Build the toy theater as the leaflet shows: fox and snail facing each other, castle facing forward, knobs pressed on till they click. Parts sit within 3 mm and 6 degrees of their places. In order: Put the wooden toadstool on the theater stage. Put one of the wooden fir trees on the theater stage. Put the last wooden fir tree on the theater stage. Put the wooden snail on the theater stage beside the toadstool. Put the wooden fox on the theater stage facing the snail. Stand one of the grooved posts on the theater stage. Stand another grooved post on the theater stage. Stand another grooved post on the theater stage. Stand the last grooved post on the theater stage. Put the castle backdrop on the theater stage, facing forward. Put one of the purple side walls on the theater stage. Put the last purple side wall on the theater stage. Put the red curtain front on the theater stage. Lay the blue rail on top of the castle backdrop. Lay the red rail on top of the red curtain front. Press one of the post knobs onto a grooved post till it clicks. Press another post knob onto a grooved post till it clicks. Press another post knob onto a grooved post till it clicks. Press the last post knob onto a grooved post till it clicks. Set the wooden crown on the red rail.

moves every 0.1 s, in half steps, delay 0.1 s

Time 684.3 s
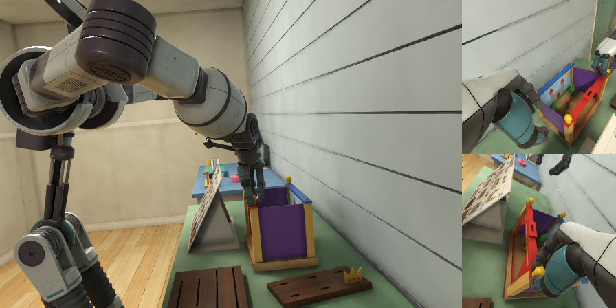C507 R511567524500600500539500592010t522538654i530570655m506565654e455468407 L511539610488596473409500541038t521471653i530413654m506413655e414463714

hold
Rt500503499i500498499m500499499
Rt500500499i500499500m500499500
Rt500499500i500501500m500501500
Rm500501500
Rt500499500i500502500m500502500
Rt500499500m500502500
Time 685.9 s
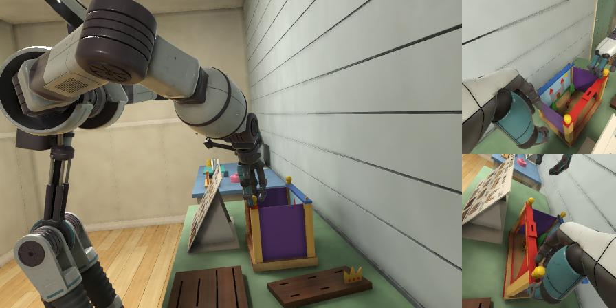C507 R511567524500600500539500592044t521526653i530590655m506589655e455468407 L511539610488596473409500541038t521471653i530413654m506413655e414463714

Rt500502500
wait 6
R500490502
R500478502
R500464502e494480498
R500460502500498500500
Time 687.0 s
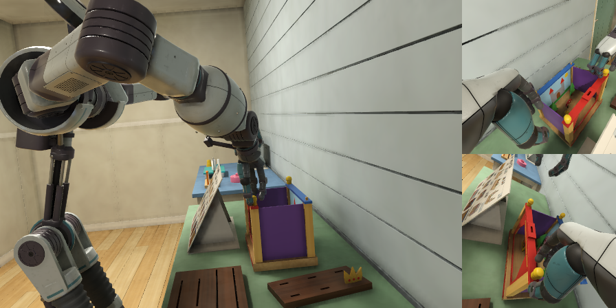C507 R511565524500600500539500592042t522527653i530590655m506589655e454467407 L511539610488596473409500541038t521471653i530413654m506413655e414463714

R502460510500494500500
R502468518500490500500
R507474522500488500500
R508478520500490500500
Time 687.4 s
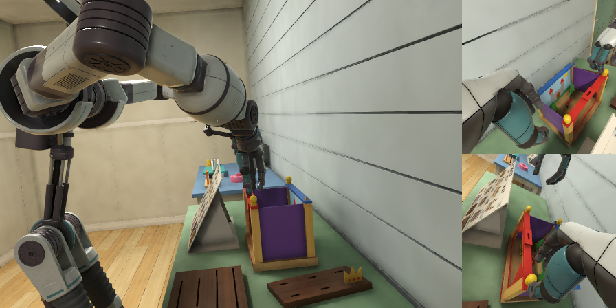C507 R511558526501600500535500594042t522527653i530590655m506589655e454464407 L510539610488596473409500541038t521471653i530413654m506413655e414463714

R506488512500494502500
hold
hold
hold
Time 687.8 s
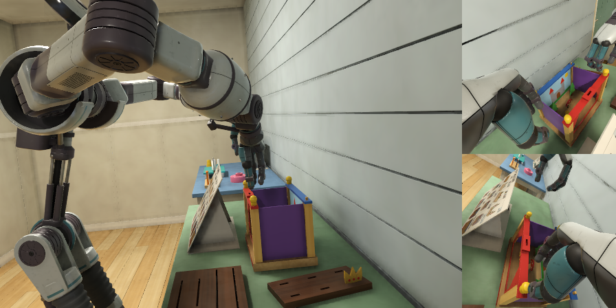C507 R513555529500600500531500595042t522527653i530590655m506589655e456464409 L511539610488596473409500541038t521471653i530413654m506413655e414463714

Rt500499500i500502500m500499499
Rt499490502i498512502m500489493
R500500500t499476502i495523502m501471472
Rt500470500i493532498m502470455
